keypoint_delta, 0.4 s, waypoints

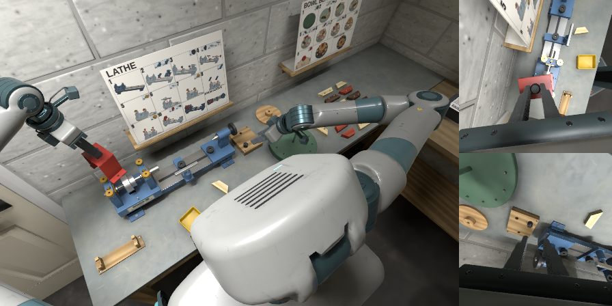R 126 761 615, -42 84 35, -64 0 -77, 38. L -407 594 421, 11 98 17, 84 0 -55, 23. Base. Camera 926, 1 82 58, 100 -1 0

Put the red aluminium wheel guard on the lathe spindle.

R499591538477484511481484508 L537517497491500495538501481 B500500500
